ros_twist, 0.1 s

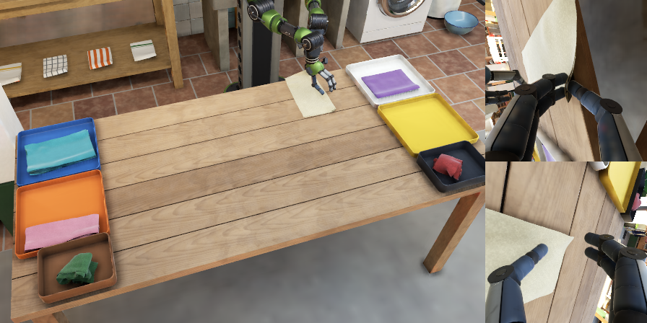R 702 53 70, 63 35 -69, 61 33 72, 52, tips 0 -35 145, 12 34 147, -12 34 147. L 488 66 25, 68 -39 -62, -53 31 -79, 0, tips 0 9 146, 12 -6 147, -12 -4 147. Base. Camera 2161 -784 1393, -64 19 -74, 29 96 0

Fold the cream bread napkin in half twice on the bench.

right_twist: {linear: {x: -0.140, y: -0.118, z: 0.014}, angular: {x: 0.08, y: -0.14, z: 0.02}}
right_gripper: {position: 0.052}
right_thumb: {thumb_x: 0.000, thumb_y: 0.000, thumb_z: 0.000}
right_index: {index_x: 0.000, index_y: 0.000, index_z: 0.000}
right_middle: {middle_x: 0.000, middle_y: 0.000, middle_z: 0.000}
left_twist: {linear: {x: 0.000, y: 0.000, z: 0.000}, angular: {x: 0.00, y: 0.00, z: 0.00}}
left_gripper: {position: 0.000}
left_thumb: {thumb_x: 0.000, thumb_y: 0.000, thumb_z: 0.000}
left_index: {index_x: 0.000, index_y: 0.000, index_z: 0.000}
left_middle: {middle_x: 0.000, middle_y: 0.000, middle_z: 0.000}
cmd_vel: {linear: {x: 0.000, y: 0.000}, angular: {z: 0.00}}
